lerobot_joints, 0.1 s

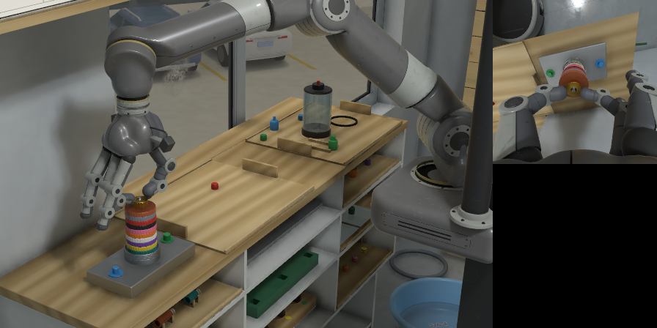R joints -39 42 27 64 -46 93 -41, 455 539 151, 0 0 -100, 22 98 0, 21, tips 0 -25 158, 30 99 175, 0 19 160, -30 94 176. Torso joints 665. Base. Camera -487 1555 812, 52 -76 -39, -82 -57 1
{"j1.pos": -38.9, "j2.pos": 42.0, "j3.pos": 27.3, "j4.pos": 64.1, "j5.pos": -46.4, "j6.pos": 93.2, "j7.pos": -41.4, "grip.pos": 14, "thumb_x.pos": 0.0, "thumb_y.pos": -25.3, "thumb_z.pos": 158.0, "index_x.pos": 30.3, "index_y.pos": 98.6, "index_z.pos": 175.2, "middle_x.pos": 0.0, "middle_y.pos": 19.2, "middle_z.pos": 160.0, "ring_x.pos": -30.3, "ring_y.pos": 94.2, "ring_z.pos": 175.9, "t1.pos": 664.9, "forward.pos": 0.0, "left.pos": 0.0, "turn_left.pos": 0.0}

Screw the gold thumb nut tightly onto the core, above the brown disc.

{"j1.pos": -39.8, "j2.pos": 41.6, "j3.pos": 25.3, "j4.pos": 64.3, "j5.pos": -44.3, "j6.pos": 92.4, "j7.pos": -22.1, "grip.pos": 4, "thumb_x.pos": 0.0, "thumb_y.pos": -19.3, "thumb_z.pos": 155.1, "index_x.pos": 30.3, "index_y.pos": 98.5, "index_z.pos": 175.3, "middle_x.pos": 0.0, "middle_y.pos": 9.0, "middle_z.pos": 155.0, "ring_x.pos": -30.3, "ring_y.pos": 94.3, "ring_z.pos": 175.8, "t1.pos": 663.8, "forward.pos": 0.0, "left.pos": 0.0, "turn_left.pos": 0.0}
